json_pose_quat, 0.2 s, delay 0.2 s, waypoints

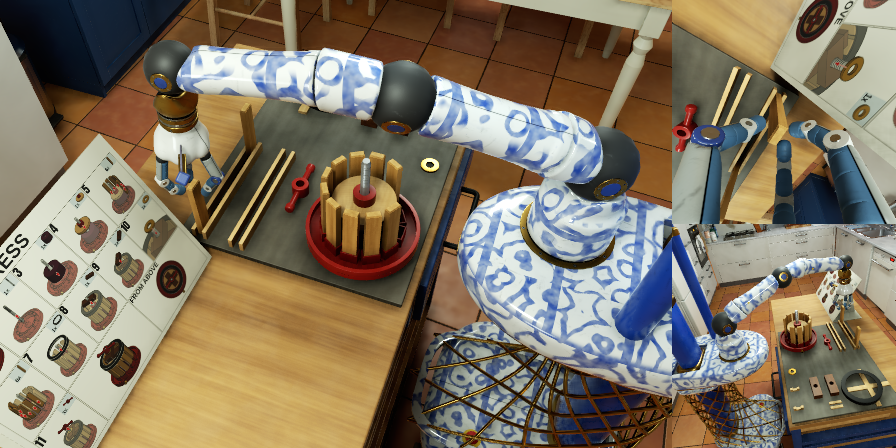R 695 172 140, 9 1 -100, 100 2 9, 26, tips 0 -32 147, 13 7 147, -13 8 147. Base. Camera 205 748 938, 22 -58 -79, -94 -35 0
{"arm": {"position": [0.695, 0.172, 0.140], "rotation": [0.030, 0.700, 0.712, 0.037], "gripper": 0.026, "thumb": [0.000, -0.032, 0.147], "index": [0.013, 0.007, 0.147], "middle": [-0.013, 0.008, 0.147]}, "base": [0.000, 0.000, 0.000]}

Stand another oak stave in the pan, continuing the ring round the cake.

{"arm": {"position": [0.695, 0.172, 0.141], "rotation": [0.028, 0.700, 0.713, 0.034], "gripper": 0.012, "thumb": [0.000, -0.024, 0.147], "index": [0.006, 0.003, 0.147], "middle": [-0.006, 0.004, 0.147]}}
